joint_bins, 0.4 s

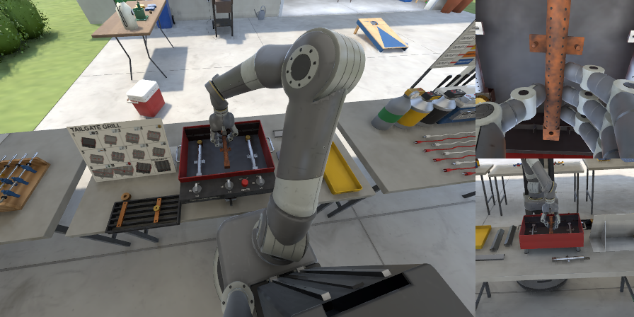R joints 29 26 44 109 -39 64 -74, 557 64 162, 0 0 -100, 13 99 0, 15, tips 0 -22 175, 30 17 178, 0 17 178, -30 17 178. Torso joints 656. Base. Head -15 55. Camera 10 138 774, 55 -15 -82, -26 -97 0

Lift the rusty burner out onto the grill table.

140 121 135 113 128 154 106 0 128 128 128 128 128 128 128 128 128 128 128 128 128 128 128 128 128 128
